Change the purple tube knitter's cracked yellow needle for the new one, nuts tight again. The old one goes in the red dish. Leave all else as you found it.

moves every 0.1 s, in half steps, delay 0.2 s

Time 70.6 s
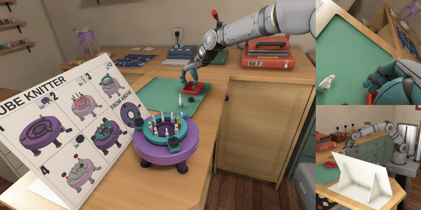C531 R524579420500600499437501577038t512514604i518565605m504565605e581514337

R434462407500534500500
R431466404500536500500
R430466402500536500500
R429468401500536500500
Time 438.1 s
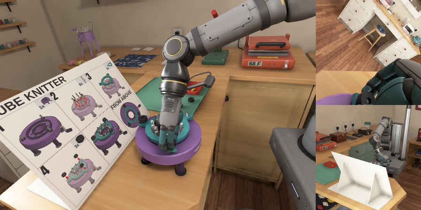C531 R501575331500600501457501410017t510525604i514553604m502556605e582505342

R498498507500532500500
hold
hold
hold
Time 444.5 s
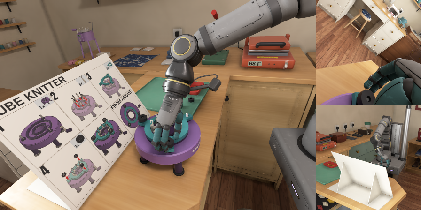C531 R500574332500600501440501420039t512515604i516566605m503567605e587504342

Rm500499500
Ri500499500
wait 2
R500486500
R501474502
R503460503500504500500
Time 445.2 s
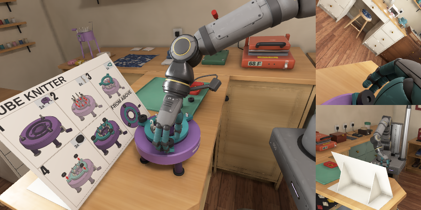C531 R500574332501600501440501420038t512514605i518565605m503565605e587504342

R505452512500510500500
R512448540500522500500
R523452572500532500500
R532466595500538500500
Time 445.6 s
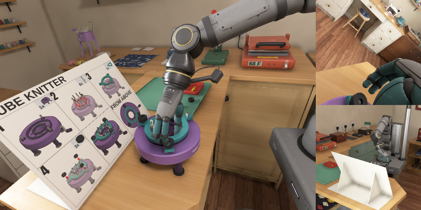C531 R501568333500600501438501422038t512514605i518565605m503565605e589503342

R536482607500540500500
R538496609500540500500
R536502613500542500500
R536504616500540500500
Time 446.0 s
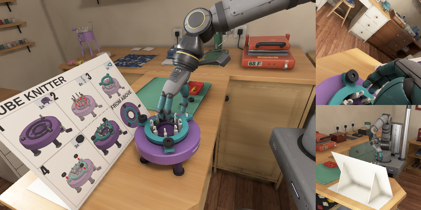C531 R506563347500600501423501436038t512514605i518565605m503565605e596501343

R537502620500540500500
R534502620500540500500
R532502618502540499500
R530508615502538499500
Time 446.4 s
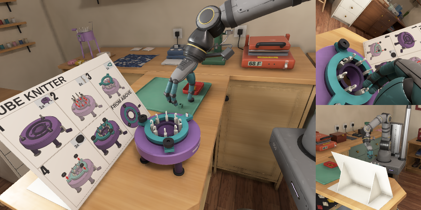C531 R512564366500600500410500456038t512514605i518565605m503565605e601500345

R527516612502536499500
R525530609500536500500
R524540607500536500500
R524550607500536500500
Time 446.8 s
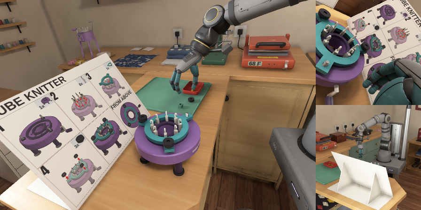C531 R517565384501600500403501476038t512514605i518565605m503565605e602500346

R524554605500534500500
R523558600500534500500e454514520
R522564593500532500500
R520570587502526499500
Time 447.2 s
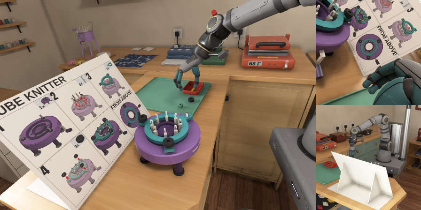C531 R521573401500600500400500495038t512514605i518565605m503565605e597501350

R519576583503520500500
R517576571503514500500
R513570557501510502500
R509558539500508500500
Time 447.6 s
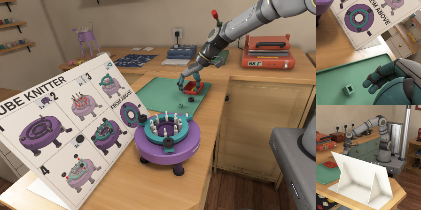C531 R524585416501600500400501510038t512514605i518565605m503565605e588505354

R506544529
hold
R502512509
hold
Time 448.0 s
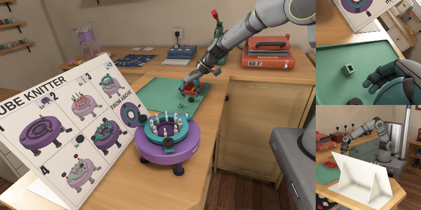C531 R526594422501600500401501514038t512514605i518565605m503565605e582509360

hold
hold
R500508500
R500516500
R500522500
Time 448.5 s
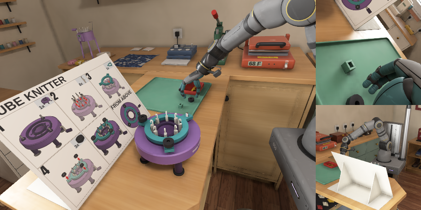C531 R526595423500600500401501514038t512514605i518565605m503565605e582509361

R501520502
R500516503
R500512503
hold
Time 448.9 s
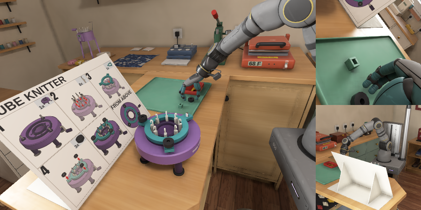C531 R526598423501600500401501514038t512514605i518565605m503565605e581510362

hold
R500502500
hold
hold
hold
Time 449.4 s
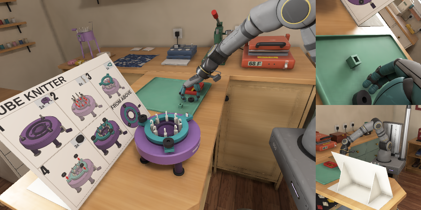C531 R526599423501600500401501514038t512514605i518565605m503565605e580511363

Rt500505500i500495500m500496500
hold
Rt500506500i500495500m500496500
Rt500506500i500495500m500496501
Rt500505500i500495500m500496501
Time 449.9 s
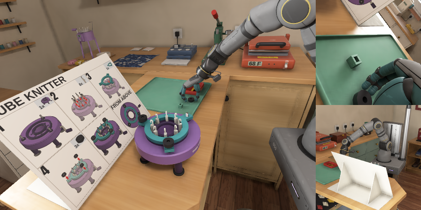C531 R526599423501600500401501514031t512518605i518561605m503561605e580511363

Rt500505500i500495500m500495500
Rt500501500i500499500m500494500
Rm500494500
Rt501509498i500495499m500498499
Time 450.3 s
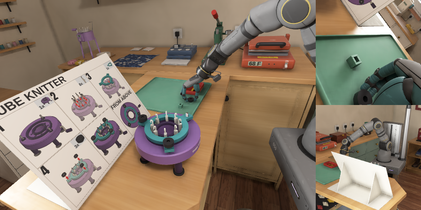C531 R526599423501600500401501514023t512522605i518557606m503557606e580511363

Rt502518495i499490497m500497498
Rt501515496i500492498
Rt501515496i499491498m501495498
Rt501515495i500490497
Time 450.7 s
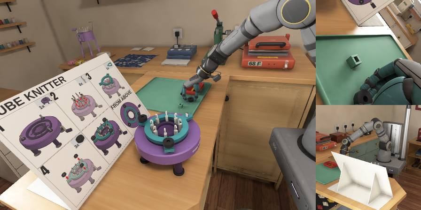C531 R526599423501600500401501514020t513524605i518555605m503556606e580511363

Rm501494498
R500498500t501516495
R500488500i499490497
R500476500
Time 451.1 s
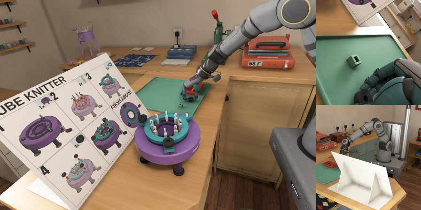C531 R526599423501600500401501514019t513524604i518555605m504556606e580511363

R500460500t501517495
R499444496m500493497
R497422484t501518494i499489496
R493406469
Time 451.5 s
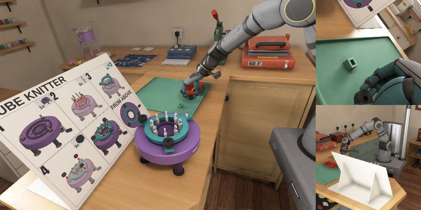C531 R526595423500600500401500514019t513524604i518555605m504556606e581510362

R489398452
R486402436500498500500t501519494
R483420423t502520493i499488496
R483440416m500493497
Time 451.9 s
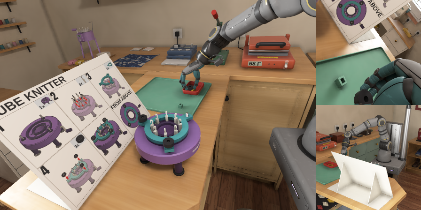C531 R525581418500600500401500514019t513524604i518555605m503556605e587505356

R481458407
R478468401
R478474394500498500500
R478480391
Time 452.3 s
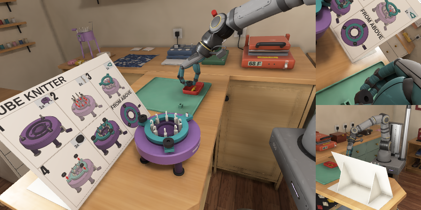C531 R522571404500600500401500513019t513524604i518555605m503556605e598501349

R477484387
R477486387499498498500
R479492386499496498500
R480498390
